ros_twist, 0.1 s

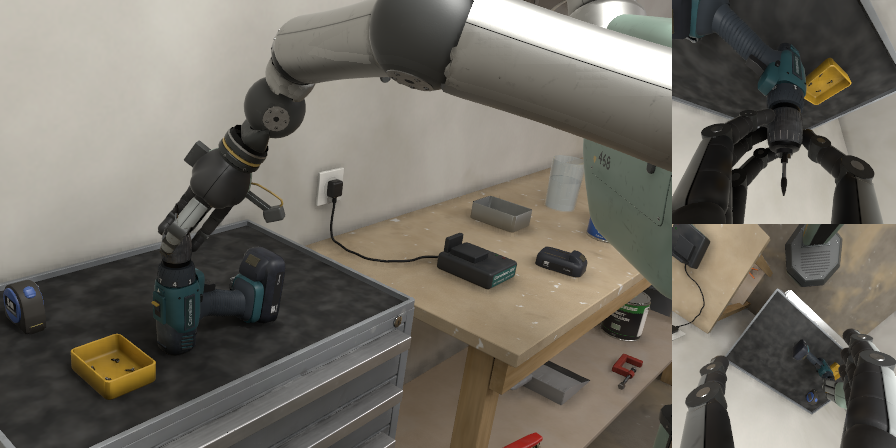R 367 -315 413, 0 0 -100, 0 100 0, 126, tips 0 -75 145, 23 74 147, 0 74 147, -23 74 147. L 661 -142 179, 53 -11 -84, 20 98 0, 34, tips 0 27 144, 23 -19 146, 0 -25 146, -23 -7 145. Camera 502 738 559, -6 -93 -36, -100 3 9

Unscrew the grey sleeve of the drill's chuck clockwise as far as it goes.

right_twist: {linear: {x: 0.003, y: -0.004, z: -0.002}, angular: {x: 0.00, y: 0.00, z: 0.00}}
right_gripper: {position: 0.126}
right_thumb: {thumb_x: 0.000, thumb_y: 0.000, thumb_z: 0.000}
right_index: {index_x: 0.000, index_y: 0.000, index_z: 0.000}
right_middle: {middle_x: 0.000, middle_y: 0.000, middle_z: 0.000}
right_ring: {ring_x: 0.000, ring_y: 0.000, ring_z: 0.000}
left_twist: {linear: {x: 0.007, y: -0.002, z: -0.004}, angular: {x: -0.07, y: 0.05, z: -0.45}}
left_gripper: {position: 0.019}
left_thumb: {thumb_x: 0.000, thumb_y: 0.000, thumb_z: 0.000}
left_index: {index_x: 0.000, index_y: 0.000, index_z: 0.000}
left_middle: {middle_x: 0.000, middle_y: 0.000, middle_z: 0.000}
left_ring: {ring_x: 0.000, ring_y: 0.000, ring_z: 0.000}
